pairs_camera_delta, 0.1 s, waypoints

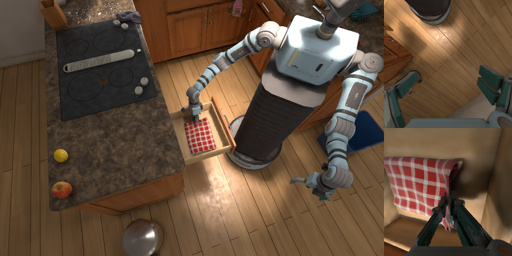R 28 -45 1363, 10 66 75, -30 -70 65, 5. L 499 268 918, 0 44 90, 89 40 -20, 120. Camera 1970, 0 -44 -90

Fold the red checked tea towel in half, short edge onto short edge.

R: position x=-5 y=-2 z=+16 rotation rx=+1.9 ry=-0.9 rz=+0.7 grip=-5 | L: position x=+0 y=+0 z=+0
